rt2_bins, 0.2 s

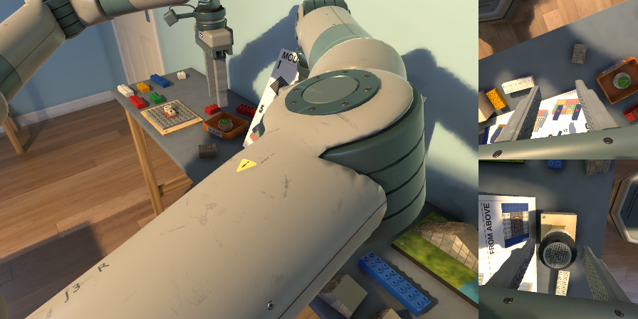R 650 190 165, 0 0 -100, -99 -10 0, 74. L 561 479 208, 0 0 -100, 0 100 0, 56. Camera 342 -256 559, 27 77 -58, 92 -38 -6

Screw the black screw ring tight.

0 128 128 128 128 129 158 108 128 128 128 128 128 128 143
